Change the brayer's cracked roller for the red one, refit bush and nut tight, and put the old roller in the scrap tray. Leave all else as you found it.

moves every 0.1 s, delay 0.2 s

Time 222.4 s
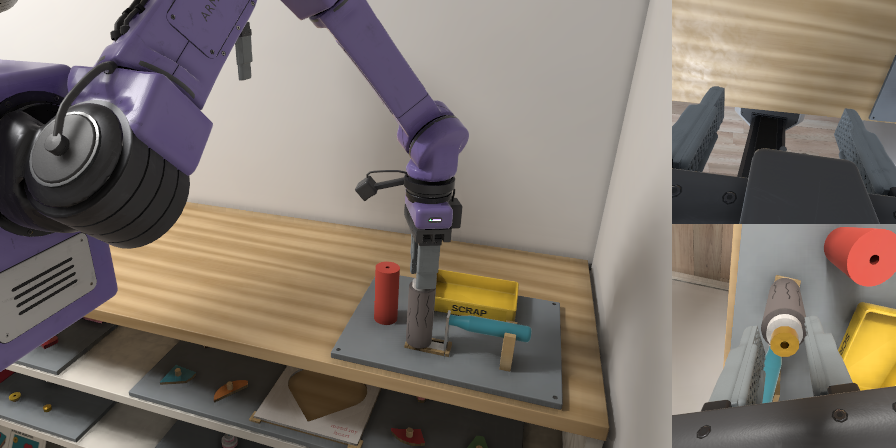C524 R533600427500600500506500600035e479484403 L448538502500600500591500459094e383494451

R500500500500575500500e483512517
R500500500500575500500
R500500500500574500500
R500500500500574500500
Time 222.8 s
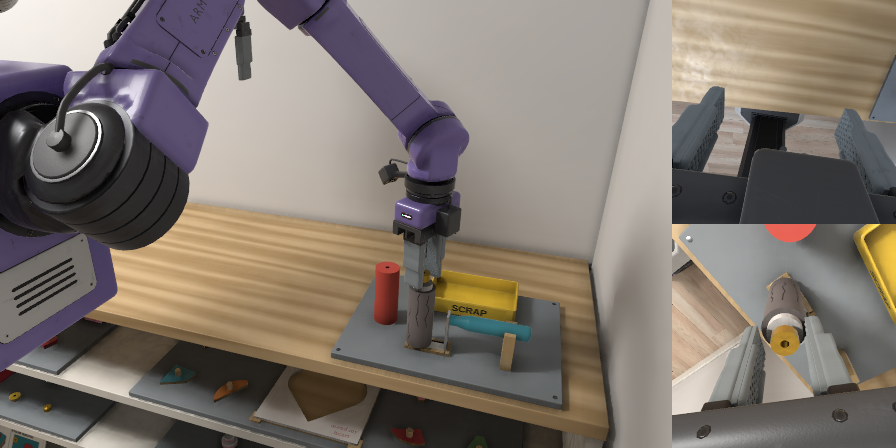C524 R533600426500600500578500562035e473488409 L448538502500600500591500459094e383494451

R500500500500574500500e487511512
R500500500500575500500
R500500500500575500500
R500500500500571500500
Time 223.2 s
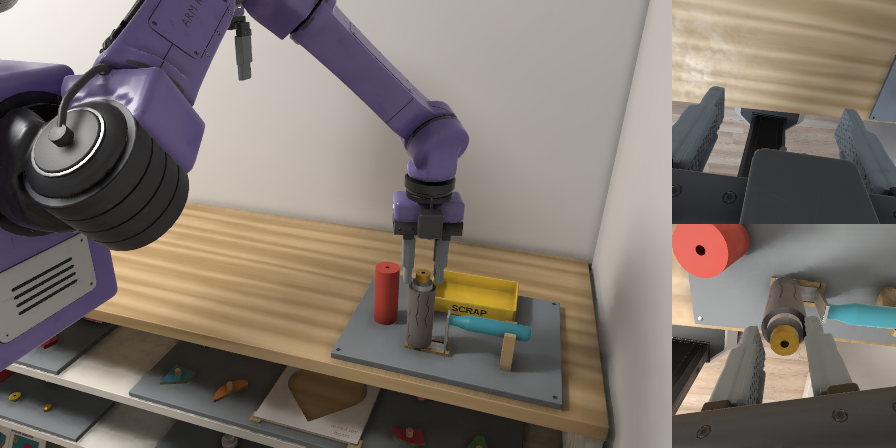C524 R533600426500600500599500484035e469491413 L448538502500600500591500459094e383494451

R499500500500551500500e492507506
R500500500500529500500
hold
hold
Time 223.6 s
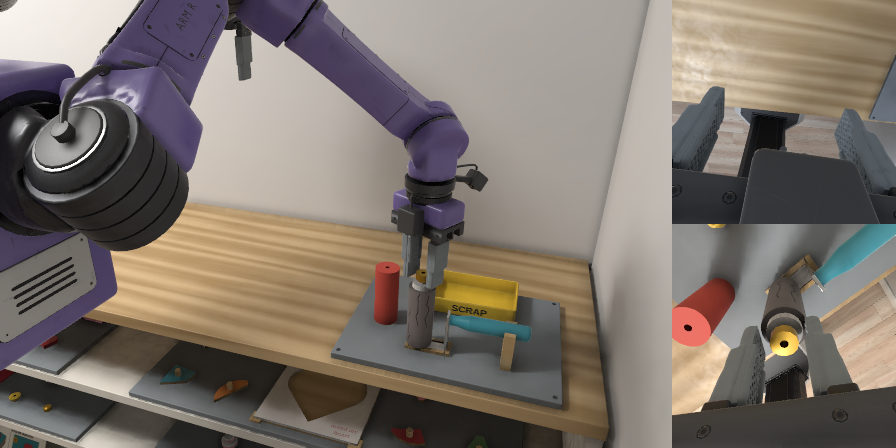C524 R532600426500600500559500419035e466494415 L448538502500600500591500459094e383494451

hold
hold
R499500499500500500465
hold
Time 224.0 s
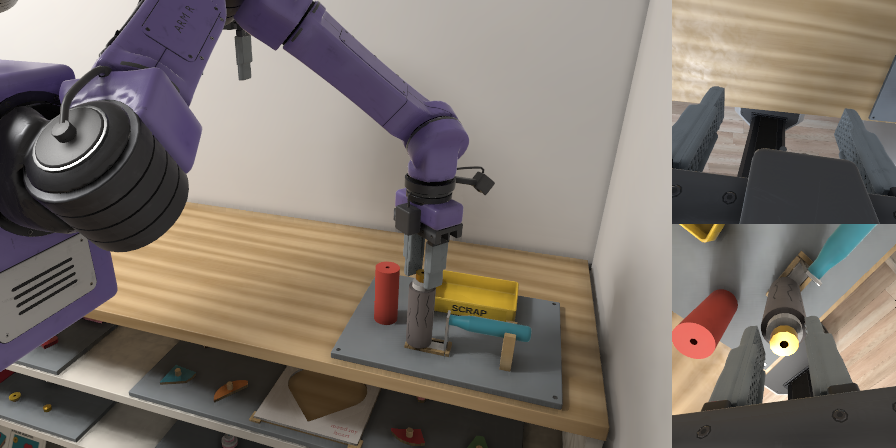C524 R532600426500600500551500414035e466495416 L448538502500600500591500459094e383494451

hold
R500499500
R500499500500487500500
R500499500499465500500
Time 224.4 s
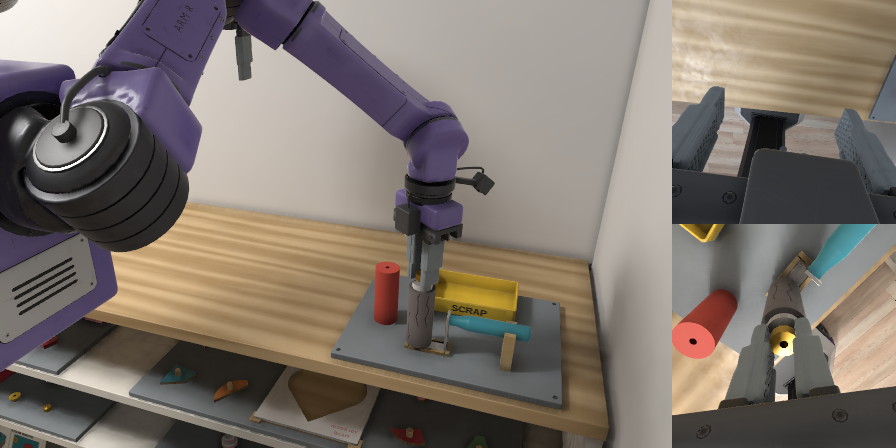C524 R532600426500600500551500414020e466494416 L448538502500600500591500459094e383494451

R500499500500444500500
R500499500500432500500e514485487
R500499500500427500500
R500499500500426500500
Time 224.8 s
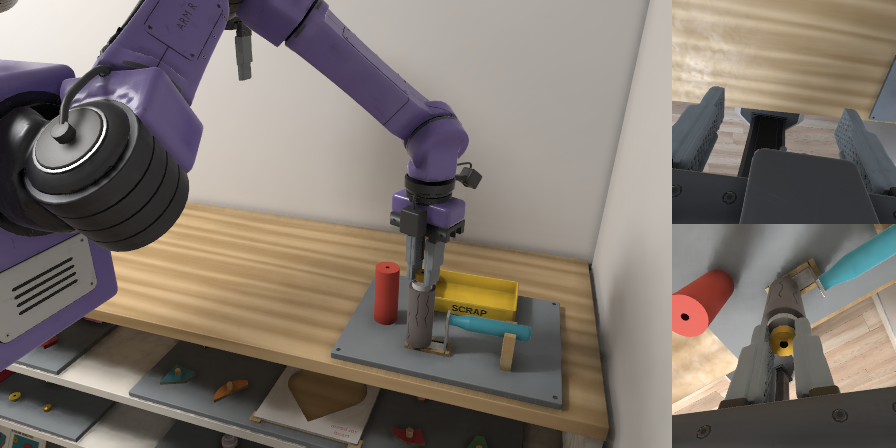C524 R532600426500600500580500440020e467493415 L448538502500600499591500459094e383494451

R500499500500425500500
R500499500500425500500
R500499500500425500500
R499499500500425500500
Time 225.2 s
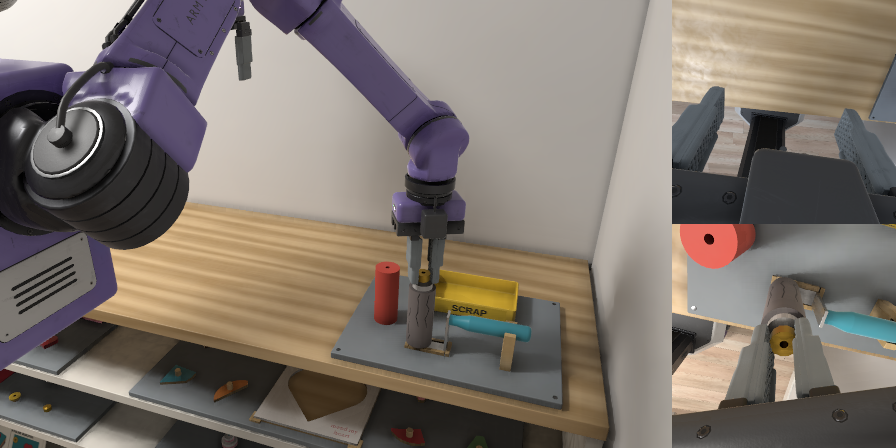C524 R533600426500600500598500518020e472489410 L448538502500600500591500459094e383493451

R499499500500426500500
R499499500500426500500e517491482
R500499500500426500500
R500499500500425501500
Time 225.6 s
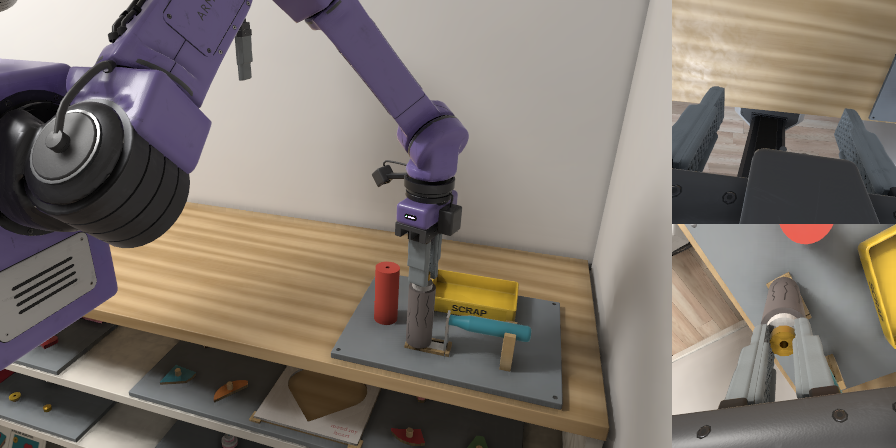C524 R533600426500600500553500585020e478485404 L448538502500600499591500459094e383493451

R500499500500425501500
R500499500500425500500
R500499500500425500500
R499499499500425500500
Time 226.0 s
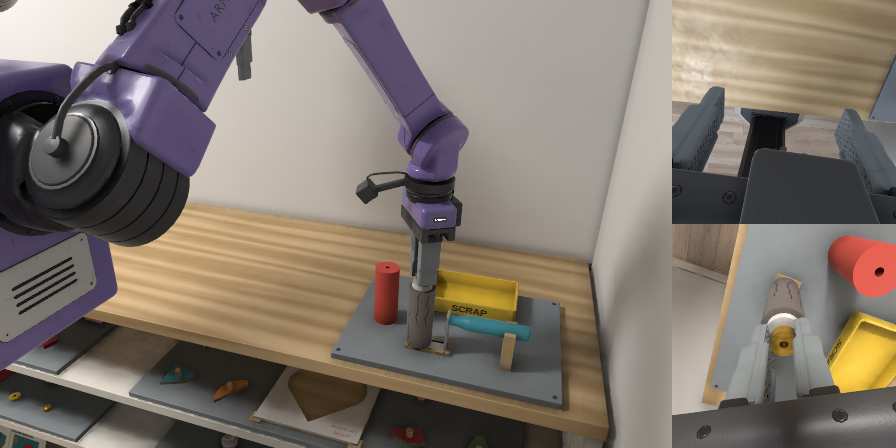C524 R533600427500600500472500596020e484482398 L448538502500600499591500459094e383494451

R499499500500426500500e518498480
R499499500500426500500
R500499500500426500500
R500499500499425500500
